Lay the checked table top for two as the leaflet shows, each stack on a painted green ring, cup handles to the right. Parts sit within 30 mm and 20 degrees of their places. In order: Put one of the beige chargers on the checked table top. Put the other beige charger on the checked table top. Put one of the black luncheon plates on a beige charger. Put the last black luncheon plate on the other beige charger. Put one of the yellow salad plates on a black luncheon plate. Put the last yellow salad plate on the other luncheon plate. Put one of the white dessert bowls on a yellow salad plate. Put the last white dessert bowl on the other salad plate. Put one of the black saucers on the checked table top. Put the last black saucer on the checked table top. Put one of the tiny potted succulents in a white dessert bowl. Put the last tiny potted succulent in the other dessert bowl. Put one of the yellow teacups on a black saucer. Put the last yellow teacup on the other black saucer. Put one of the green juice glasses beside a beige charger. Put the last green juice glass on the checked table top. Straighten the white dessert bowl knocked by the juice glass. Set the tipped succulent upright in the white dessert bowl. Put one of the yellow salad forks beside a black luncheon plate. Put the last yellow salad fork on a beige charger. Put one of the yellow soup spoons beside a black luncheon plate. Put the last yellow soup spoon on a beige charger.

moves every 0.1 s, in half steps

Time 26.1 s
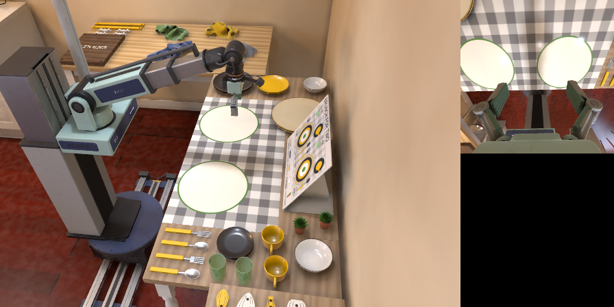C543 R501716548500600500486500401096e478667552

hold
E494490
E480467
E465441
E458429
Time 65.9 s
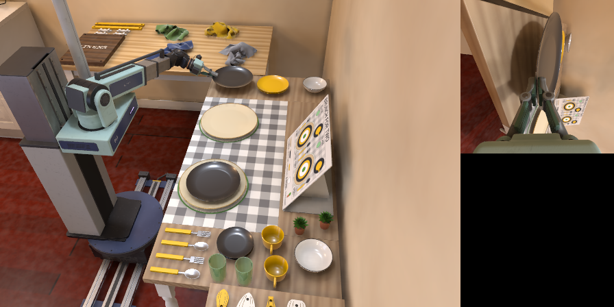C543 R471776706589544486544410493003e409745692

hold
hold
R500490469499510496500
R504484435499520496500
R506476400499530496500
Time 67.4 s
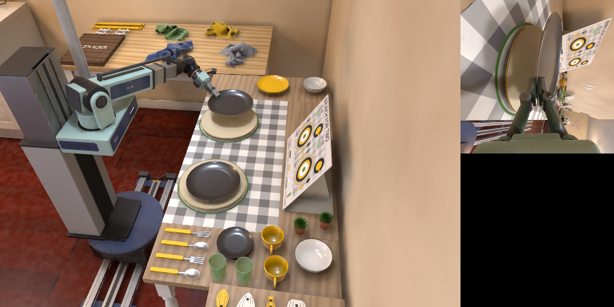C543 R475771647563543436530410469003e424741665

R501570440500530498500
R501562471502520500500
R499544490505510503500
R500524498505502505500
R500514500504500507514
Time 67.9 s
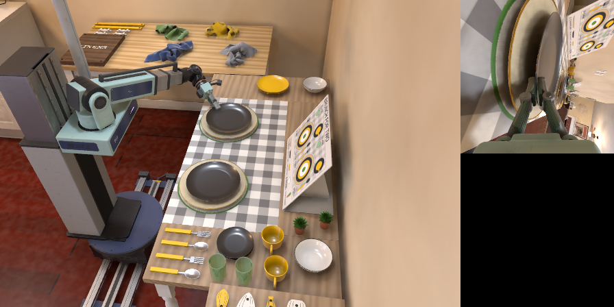C543 R476782640553546429526411462003e429749663

R500506500503500505508
R500498500503500503500
hold
R500498500
hold
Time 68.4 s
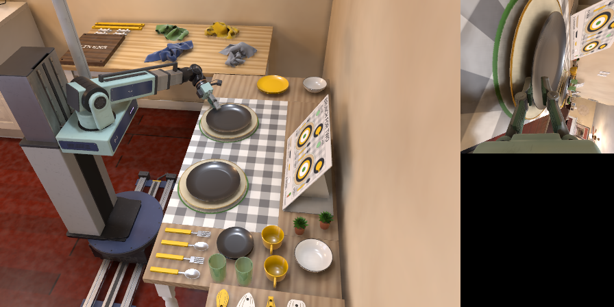C543 R476783640552549430529413461014e429748662

hold
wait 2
R491492513
R481482530500498500506
R475468558500492502500
R483458579503482505500
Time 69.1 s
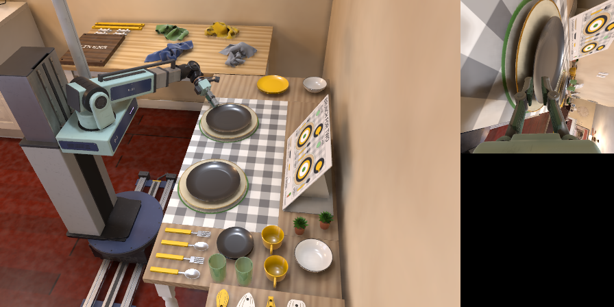C543 R473779646553549431530413461020e427746665

R512456596504472507500
R542458603504466509500
R573468603506462509500
R593478598507458511500
R603488592507458511500
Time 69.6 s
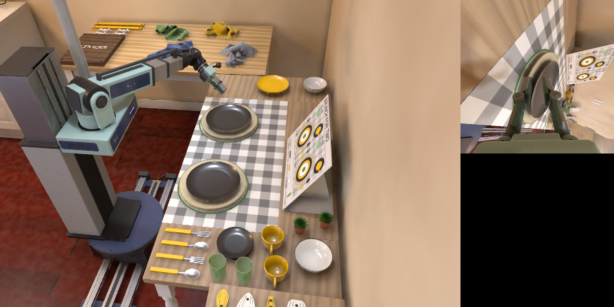C543 R484772667565556449546417468020e430737676

R609492588506458509500
R611494588506458509500
R610496586506458509500
R610494586507458511500
R611492581509458510500
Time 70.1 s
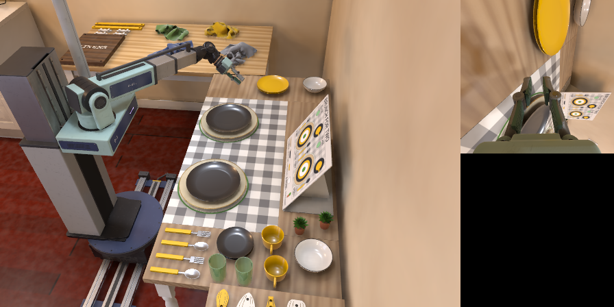C543 R507771686572563472560422480020e447732683

R605490575508460508500
R592490563506466507500
R562492542503476505500
hold
hold
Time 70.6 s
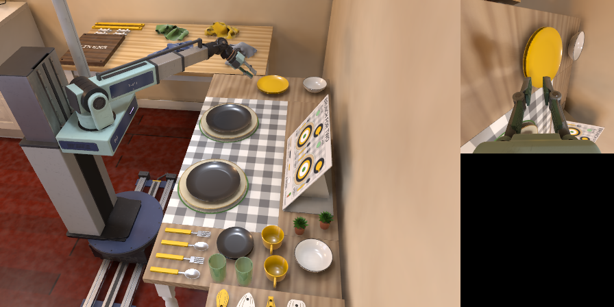C543 R522769696573567488566426490020e462729686

hold
hold
R508532500
R516560500
R526570498
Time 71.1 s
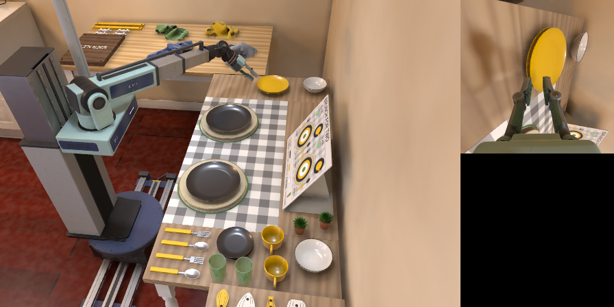C543 R524775696573567488566426490020e463732686

R530556497
R528534495
R524516496
R517504496
R512500497
